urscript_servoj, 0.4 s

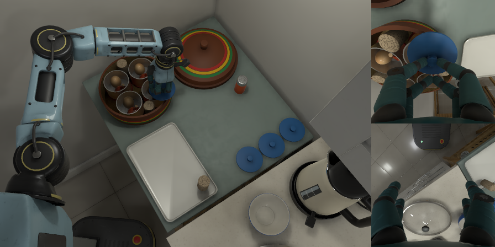R joints 72 11 -65 111 80 -115 3, 348 17 1099, 0 0 -100, 0 100 0, 112, tips 19 -66 131, 19 66 131, -19 66 131, -19 -66 131. L joints 78 105 -96 89 -84 87 -82, 245 597 969, -23 -12 -97, 45 -90 1, 14, tips 18 13 131, 19 -17 132, -19 -6 128, -19 5 128. Torso joints 780. Base. Camera 382 92 1898, -3 38 -93, 100 8 0
servoj([1.2566, 0.1963, -1.1424, 1.9323, 1.3899, -2.0094, 0.0574]) # right
rq_move(0) # right
set_thumb([0.019, -0.066, 0.131]) # right
set_index([0.019, 0.066, 0.131]) # right
set_middle([-0.019, 0.066, 0.131]) # right
set_ring([-0.019, -0.066, 0.131]) # right
servoj([1.3616, 1.8369, -1.6816, 1.5447, -1.4578, 1.5177, -1.4240]) # left
rq_move(223) # left
set_thumb([0.018, 0.013, 0.131]) # left
set_index([0.019, -0.017, 0.132]) # left
set_middle([-0.019, -0.006, 0.128]) # left
set_ring([-0.019, 0.005, 0.128]) # left
set_torso([0.780])
set_base([0.000, 0.000, 0.0000])

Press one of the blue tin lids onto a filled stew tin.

servoj([1.2582, 0.1963, -1.1409, 1.9305, 1.3914, -2.0109, 0.0562]) # right
servoj([1.3513, 1.9083, -1.7426, 1.2242, -1.3910, 1.5046, -1.6605]) # left
rq_move(255) # left
set_thumb([0.018, -0.001, 0.125]) # left
set_index([0.019, 0.007, 0.121]) # left
set_middle([-0.019, 0.005, 0.122]) # left
set_ring([-0.019, -0.005, 0.122]) # left
set_torso([0.779])
set_base([0.000, 0.000, -0.0003])
